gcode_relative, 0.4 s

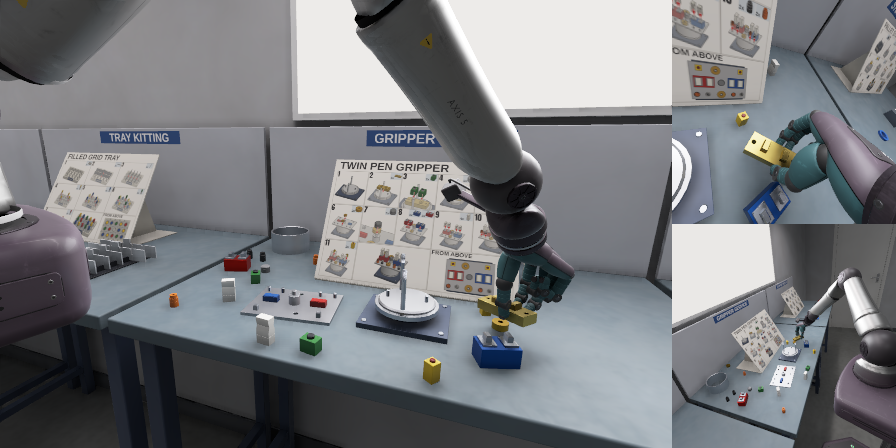R 602 -365 63, 5 12 -99, 90 -43 0, 26, tips 15 25 124, 24 66 126, 6 66 125, -9 41 58, -21 40 52. Base. Camera 35 -445 311, 78 58 -23, 60 -80 1

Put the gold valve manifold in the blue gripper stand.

G91 G1 X-11.4 Y92.1 Z17.3 A0.2 B-0.2 C25.9 S11.6
M100 (ring) -0.4 0.8 -0.9
M100 (little) -0.4 0.9 -0.7
